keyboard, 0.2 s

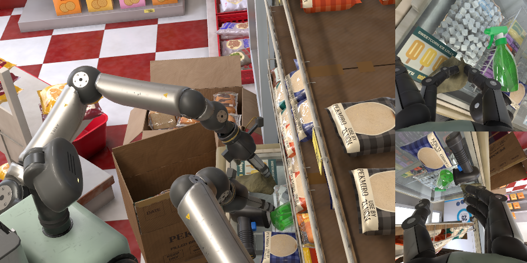R -20 1101 1127, 23 79 57, -93 0 37, 72, tips 0 -72 145, 23 17 147, 0 18 147, -23 17 147. L 47 1219 1362, 50 86 -2, 43 -27 -86, 5, tips 0 12 146, 23 -105 127, 0 -10 144, -23 -103 129. Camera 2109, -7 61 79, 99 11 0

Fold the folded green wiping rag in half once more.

L> d2 f2 s1 k1 x5
